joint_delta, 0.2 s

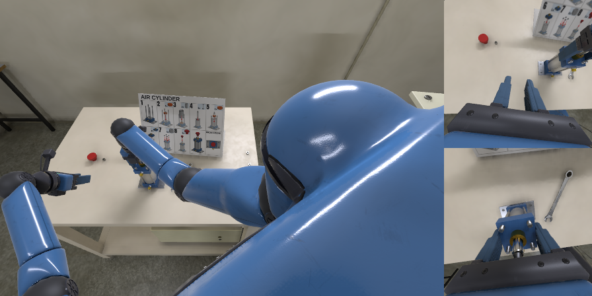R joints -3 37 62 0 -99 -129, 648 -188 146, 0 0 -100, -74 -67 0, 66. L joints -10 40 60 26 -77 132, 722 10 207, 31 -48 -82, -84 -54 0, 30. Torso joints 843. Base. Head -48 52. Camera 81 -56 877, 41 -46 -79, -74 -67 0

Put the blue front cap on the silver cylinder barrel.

R499500499500502501490 B500500500 E500500
